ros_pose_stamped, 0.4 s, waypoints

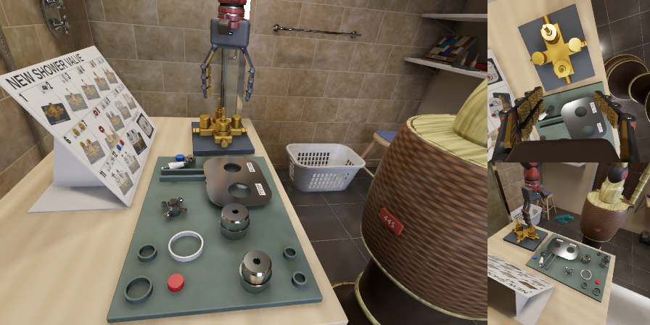R 511 -362 185, 1 0 -100, -95 31 -1, 98. Camera 631 310 372, -23 -83 -51, -97 22 8
pose: {position: {x: 0.5115, y: -0.3617, z: 0.1850}, orientation: {x: -0.589, y: 0.808, z: -0.002, w: 0.001}}
gripper: {position: 0.0975}

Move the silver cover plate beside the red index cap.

pose: {position: {x: 0.5083, y: -0.3302, z: 0.1750}, orientation: {x: -0.463, y: 0.886, z: -0.002, w: 0.000}}
gripper: {position: 0.1075}
